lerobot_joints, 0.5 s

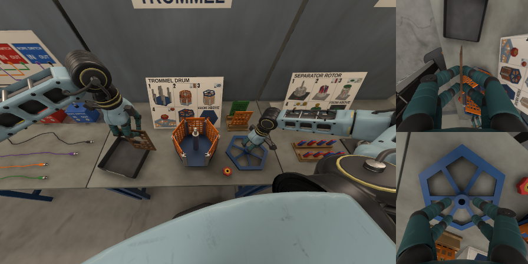R joints 59 87 -95 115 71 -58 -69, 334 -391 82, 0 0 -100, -21 98 0, 36, tips 19 -26 131, 19 26 131, -19 26 131, -19 -26 131. L joints 90 37 -83 107 -88 97 43, 441 106 311, 0 0 -100, 89 -45 0, 0, tips 19 6 131, 19 -8 131, -19 -8 130, -19 6 130. Torso joints 825. Base. Camera 120 -25 693, 52 -18 -83, -33 -94 0
{"right_j1.pos": 59.1, "right_j2.pos": 87.3, "right_j3.pos": -95.4, "right_j4.pos": 115.4, "right_j5.pos": 71.1, "right_j6.pos": -58.1, "right_j7.pos": -68.6, "right_grip.pos": 32, "right_thumb_x.pos": 18.6, "right_thumb_y.pos": -25.7, "right_thumb_z.pos": 131.0, "right_index_x.pos": 18.6, "right_index_y.pos": 26.1, "right_index_z.pos": 130.8, "right_middle_x.pos": -18.6, "right_middle_y.pos": 26.1, "right_middle_z.pos": 131.0, "right_ring_x.pos": -18.6, "right_ring_y.pos": -25.8, "right_ring_z.pos": 130.9, "left_j1.pos": 89.7, "left_j2.pos": 37.3, "left_j3.pos": -82.8, "left_j4.pos": 106.6, "left_j5.pos": -88.3, "left_j6.pos": 96.7, "left_j7.pos": 42.9, "left_grip.pos": 0, "left_thumb_x.pos": 18.6, "left_thumb_y.pos": 5.6, "left_thumb_z.pos": 130.7, "left_index_x.pos": 18.6, "left_index_y.pos": -8.5, "left_index_z.pos": 130.6, "left_middle_x.pos": -18.6, "left_middle_y.pos": -8.1, "left_middle_z.pos": 130.4, "left_ring_x.pos": -18.6, "left_ring_y.pos": 6.1, "left_ring_z.pos": 130.1, "t1.pos": 825.3, "forward.pos": 0.0, "left.pos": 0.0, "turn_left.pos": 0.0}

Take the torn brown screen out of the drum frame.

{"right_j1.pos": 59.1, "right_j2.pos": 87.3, "right_j3.pos": -95.4, "right_j4.pos": 115.4, "right_j5.pos": 71.1, "right_j6.pos": -58.2, "right_j7.pos": -68.6, "right_grip.pos": 32, "right_thumb_x.pos": 19.0, "right_thumb_y.pos": -25.9, "right_thumb_z.pos": 131.0, "right_index_x.pos": 18.6, "right_index_y.pos": 25.9, "right_index_z.pos": 130.8, "right_middle_x.pos": -18.6, "right_middle_y.pos": 25.9, "right_middle_z.pos": 131.1, "right_ring_x.pos": -18.6, "right_ring_y.pos": -25.9, "right_ring_z.pos": 130.9, "left_j1.pos": 86.3, "left_j2.pos": 44.5, "left_j3.pos": -84.6, "left_j4.pos": 101.2, "left_j5.pos": -92.5, "left_j6.pos": 93.2, "left_j7.pos": 26.2, "left_grip.pos": 0, "left_thumb_x.pos": 18.6, "left_thumb_y.pos": -9.1, "left_thumb_z.pos": 122.9, "left_index_x.pos": 18.6, "left_index_y.pos": 15.4, "left_index_z.pos": 116.6, "left_middle_x.pos": -18.6, "left_middle_y.pos": 14.4, "left_middle_z.pos": 117.8, "left_ring_x.pos": -18.6, "left_ring_y.pos": -14.6, "left_ring_z.pos": 118.3, "t1.pos": 825.3, "forward.pos": 0.1, "left.pos": 0.0, "turn_left.pos": 0.0}
